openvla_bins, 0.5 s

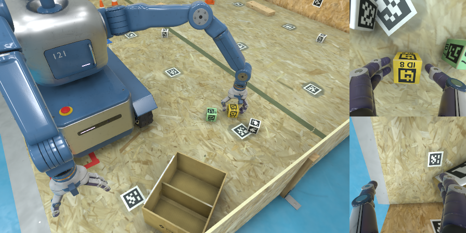R -274 240 667, -1 69 72, 82 -40 40, 126, tips 0 -75 146, 12 74 147, -12 74 147. L 306 -37 1192, -2 69 72, -100 -6 4, 72, tips 0 45 145, 12 -44 147, -12 -44 147. Camera 881, 1 -69 -72

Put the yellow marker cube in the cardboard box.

128 128 128 128 128 128 255 128 128 128 128 128 128 128 128 128 128 132 132 128 128 128 128 128 124 128 128 132 128 128 132 128
